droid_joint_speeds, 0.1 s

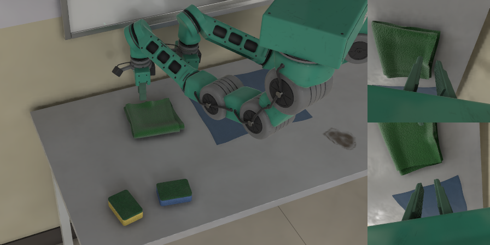R joints -19 -16 58 70 132 135 105, 448 -68 110, 7 8 -99, 70 -71 -1, 26. L joints -23 28 32 36 41 -119 -80, 562 -4 63, -2 -2 -100, 60 -80 0, 28. Torso joints 273. Base. Camera -250 1357 1356, 32 -67 -66, -89 -46 3

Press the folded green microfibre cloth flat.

[0.00, 0.01, 0.00, -0.01, 0.00, 0.00, 0.00, 0.75, 0.00, 0.00, 0.02, 0.01, 0.01, -0.02, 0.01, 0.73, 0.000, 0.000, 0.000, 0.00]
